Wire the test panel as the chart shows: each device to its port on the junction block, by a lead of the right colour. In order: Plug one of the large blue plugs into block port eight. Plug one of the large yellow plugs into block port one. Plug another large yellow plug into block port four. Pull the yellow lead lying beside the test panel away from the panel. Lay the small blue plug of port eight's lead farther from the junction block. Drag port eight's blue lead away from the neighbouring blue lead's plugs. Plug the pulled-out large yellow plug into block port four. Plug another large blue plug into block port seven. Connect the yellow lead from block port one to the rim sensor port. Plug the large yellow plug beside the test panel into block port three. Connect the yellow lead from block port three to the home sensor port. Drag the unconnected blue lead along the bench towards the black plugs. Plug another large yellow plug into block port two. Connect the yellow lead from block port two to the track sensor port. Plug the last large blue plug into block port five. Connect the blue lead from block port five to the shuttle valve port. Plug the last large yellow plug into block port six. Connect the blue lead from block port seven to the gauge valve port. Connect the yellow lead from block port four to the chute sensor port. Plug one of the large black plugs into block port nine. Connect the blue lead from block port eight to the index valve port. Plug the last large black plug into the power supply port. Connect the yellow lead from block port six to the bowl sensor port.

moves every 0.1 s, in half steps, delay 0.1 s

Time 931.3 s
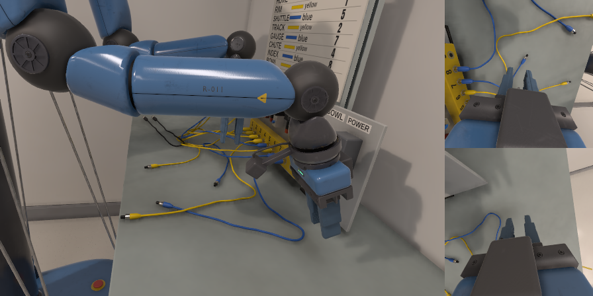C522 R550565345537592507518500402025e448508343 L510561414500598479400499499025e433513446

L484532491504530499500
L489536496501528498500
L491540498501524498500
L494538499502518500500
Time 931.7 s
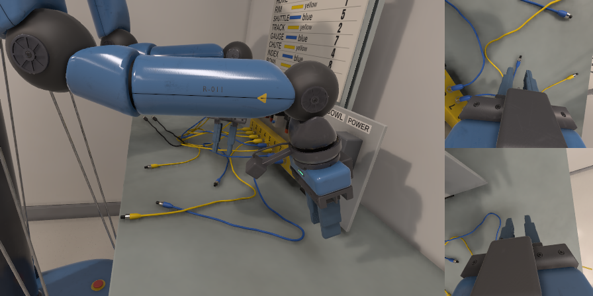C522 R550565345537592507518500402025e448508343 L507567412496598482402500519025e432513445

L496532499500512500500
L500524498500506498500
L500516500
L500508500
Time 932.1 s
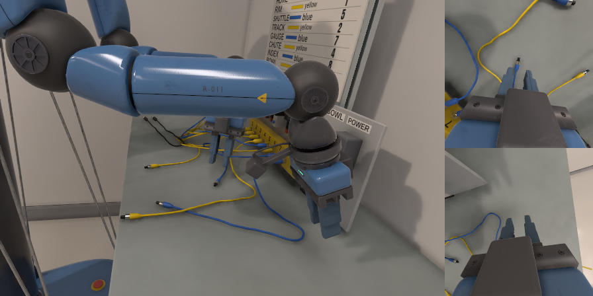C522 R550565345537592507518500402025e448508343 L506574412495598483404500529025e432513445

L498502500500500500500
L500500500
hold
hold
hold
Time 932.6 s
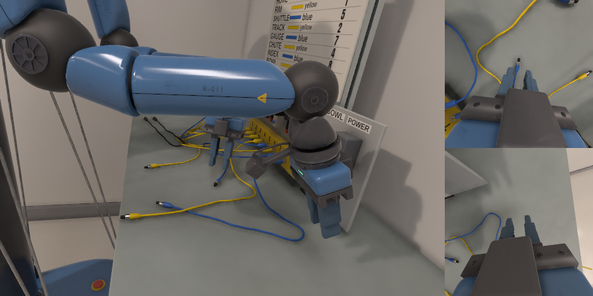C522 R550565345537592507518500402025e448508343 L506576412495598483404500529025e432513445

L500510500500502500500
L502522500
L504540499500502500500
L503550497500502500500
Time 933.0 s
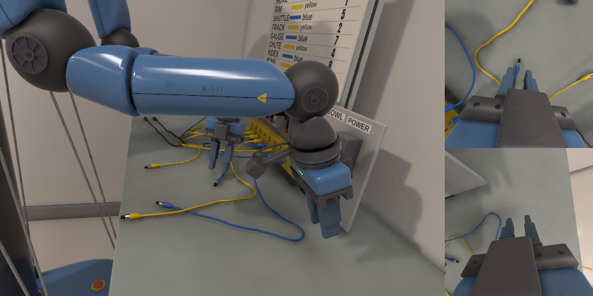C522 R550565345538592507518500402025e448508343 L506579412495598483405500530025e433512445

L501542498
L500522500
L500508500
hold
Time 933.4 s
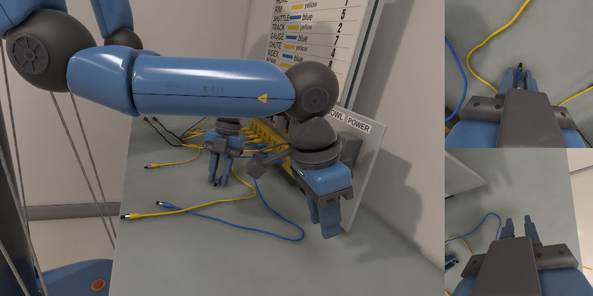C522 R550565345537592507518500402025e448508343 L507587412494598483405500531025e435512444

hold
L500500500500500500474
hold
hold
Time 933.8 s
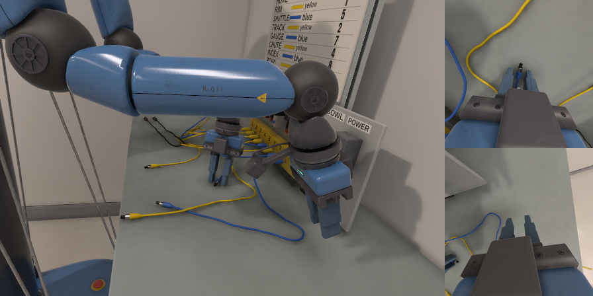C522 R550565345537592507518500402025e448508343 L507587412494598483405500531025e435512444

hold
L498498500
hold
hold
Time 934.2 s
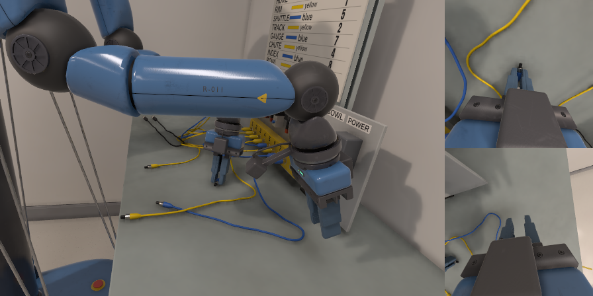C522 R550565345537592507518500402025e448508343 L507587412494598483405500531010e435512444

L500496500
L500490500
L500474502500498500500
L499460502500494500500
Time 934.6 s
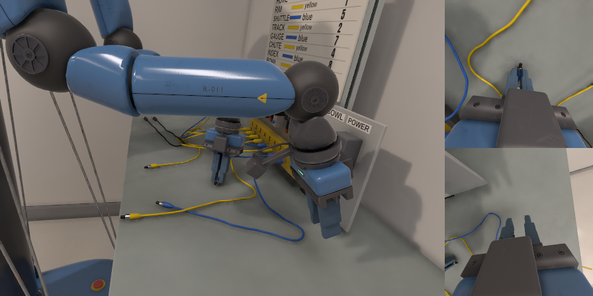C522 R550565345537592507518500402025e448508343 L507585412495598483405500530010e435512444

L497456503500486500500
L495456505500476500500
L494460508500468500500
L492464508500464502500
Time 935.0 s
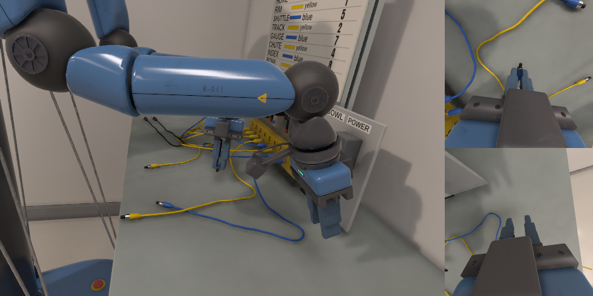C522 R550565345537592507518500402025e448508343 L506576413498598482401501517010e431513445

L494466508500464500500
L494466510500464500500
L494466510500462500500
L496466511500462500500
